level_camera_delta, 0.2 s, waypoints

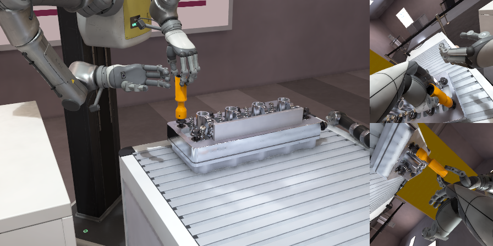R -82 340 1053, 69 -5 -72, 72 -2 70, 63, tips 12 11 134, 25 90 135, 6 90 135, -11 91 132. L -16 366 1198, 0 100 -1, -59 1 80, 28, tips 15 -29 133, 26 -72 135, 6 -74 135, -11 -68 131. Camera 612, 0 39 92, 100 1 0

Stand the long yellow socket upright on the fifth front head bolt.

R500500500500500500501t500500500i500501500m500500500r500500500 L500501499500500500502t500501500i499500500m500499500r500498500
